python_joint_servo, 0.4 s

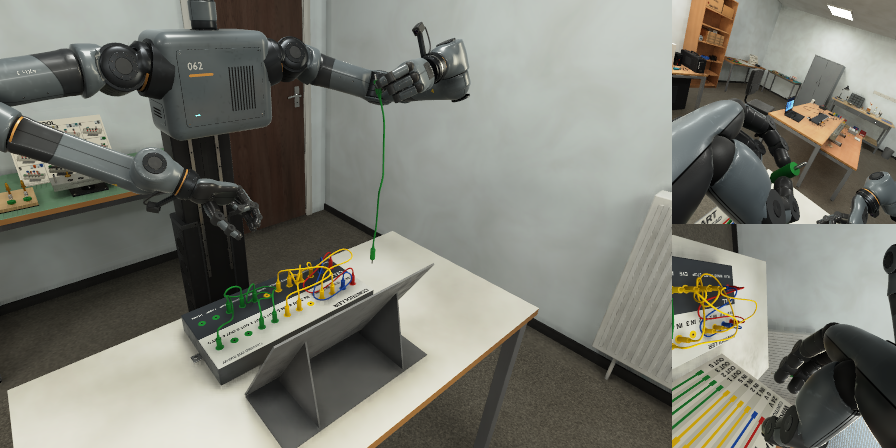R joints 16 91 -66 144 5 -5 -18, 380 -103 340, 70 25 -67, -34 94 0, 35, tips 16 21 124, 26 73 125, 6 73 125, -13 40 66. L joints 28 68 -17 93 -38 72 173, 486 170 622, -48 -75 -46, -77 61 -17, 1, tips 17 -32 107, 25 -55 108, 6 -45 66, -13 -42 58. Torso joints 899. Base. Camera 1104 -448 763, -68 57 -46, 63 77 2
right.servo_j([0.279, 1.590, -1.147, 2.510, 0.082, -0.089, -0.313])
right.gripper.move(0.035)
right.move_thumb(0.016, 0.021, 0.124)
right.move_index(0.026, 0.073, 0.125)
right.move_middle(0.006, 0.073, 0.125)
right.move_ring(-0.013, 0.040, 0.066)
left.servo_j([0.494, 1.185, -0.301, 1.627, -0.661, 1.252, 3.012])
left.gripper.move(0.001)
left.move_thumb(0.017, -0.032, 0.107)
left.move_index(0.025, -0.055, 0.108)
left.move_middle(0.006, -0.045, 0.066)
left.move_ring(-0.013, -0.042, 0.058)
torso.move(0.899)
base.move(0.000, 0.000, 0.000)

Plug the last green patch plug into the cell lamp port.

right.servo_j([0.283, 1.595, -1.148, 2.512, 0.085, -0.087, -0.312])
right.move_thumb(0.016, 0.022, 0.124)
right.move_index(0.026, 0.072, 0.125)
left.servo_j([0.669, 1.197, -0.490, 1.641, -0.605, 1.173, 3.015])
left.gripper.move(0.000)
left.move_thumb(0.018, -0.035, 0.106)
left.move_index(0.025, -0.052, 0.107)
left.move_ring(-0.013, -0.041, 0.059)
torso.move(0.898)
